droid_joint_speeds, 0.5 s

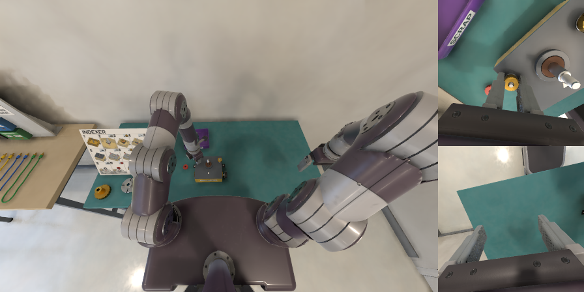R joints 45 -3 27 116 0 40 -45, 266 -392 305, 0 0 -100, 0 100 0, 94. L joints -9 53 9 109 1 9 137, 419 131 80, 1 -1 -100, -78 -63 0, 25. Torso joints 862. Base. Head 0 57. Camera 12 0 864, 54 0 -84, 0 -100 0

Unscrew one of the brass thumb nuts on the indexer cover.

[0.00, 0.00, 0.00, 0.00, 0.00, 0.00, 0.00, 0.00, -0.01, 0.00, 0.00, 0.00, -0.05, 0.00, 0.47, 0.76, 0.000, 0.000, 0.000, 0.000, 0.00, 0.00]
